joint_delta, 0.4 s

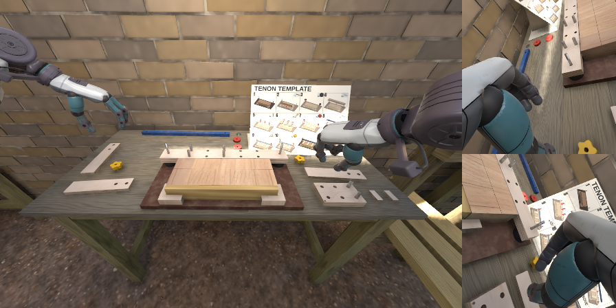R joints 119 69 -70 135 65 -70 19, 646 -219 140, 29 -21 -93, 72 69 7, 10, tips 21 36 153, 23 80 155, 9 54 93. L joints 107 78 -51 90 111 -82 -42, 690 529 175, 1 0 -100, -57 82 0, 68, tips 21 -14 153, 29 -102 155, 6 -102 155. Torso joints 281. Camera 264 13 424, 79 12 -60, 15 -99 0

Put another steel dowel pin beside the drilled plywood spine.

R456610511498537580410501t499500500i500500500m500500500 L500500500500499500500499t500501500m500500500
